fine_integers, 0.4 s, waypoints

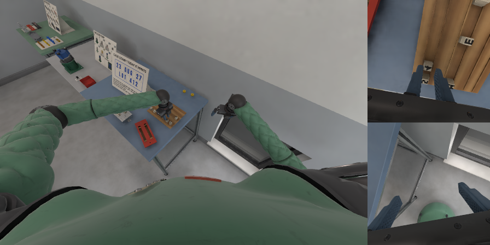R 584 -311 106, 28 8 -96, -18 -97 -14, 110. L 639 66 62, 0 0 -100, 69 -72 0, 22. Base. Camera 131 -9 798, 52 -5 -85, -10 -99 0
58350,-31106,10648,-29877,2963,-4101,11000,63887,6564,6155,-29122,-11715,-7,2217,0,0,0

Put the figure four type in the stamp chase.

58349,-31092,10658,-29886,2960,-4106,11000,63822,6732,6081,-29122,-11715,-6,2217,-1,5,4
